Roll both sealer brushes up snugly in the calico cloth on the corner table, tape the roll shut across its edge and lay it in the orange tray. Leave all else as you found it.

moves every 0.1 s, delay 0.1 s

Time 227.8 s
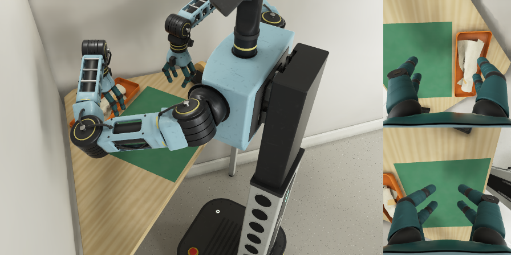C546 R487718529500600500587500450040t519472631i519528631m481529631r481472631e539655584 L425718495498600501413498549112t519566631i519435631m481435631r481565631e434679419

hold
L501500499499500499500
L501499499
hold
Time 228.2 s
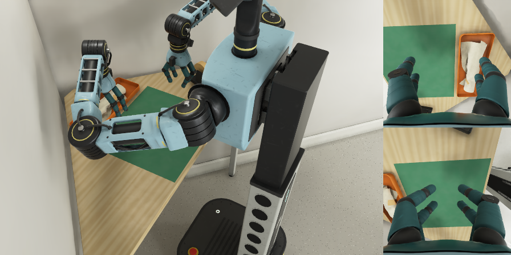C546 R486718529500600500587500450040t519472631i519528631m481529631r481472631e539655584 L425718494499600500413499549112t519567630i519434631m481434631r481566631e434679419

hold
hold
hold
hold
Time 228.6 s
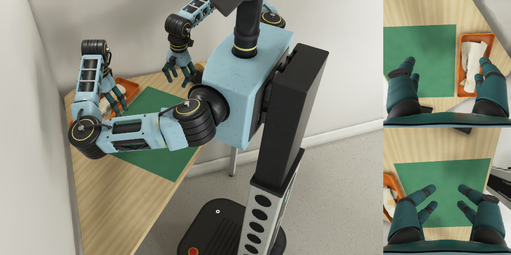C546 R486718529500600500587500450040t519472631i519528631m481529631r481472631e539655584 L425718494500600500413500549112t519567630i519434631m481434631r481566631e434678420

hold
hold
hold
hold
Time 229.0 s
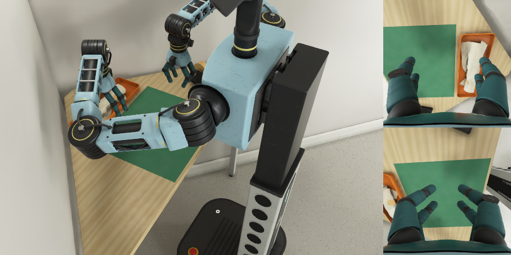C546 R486718529500600500587500450040t519472631i519528631m481529631r481472631e539655584 L425718494500600500413500549112t519567630i519434631m481434631r481566631e434678420

done
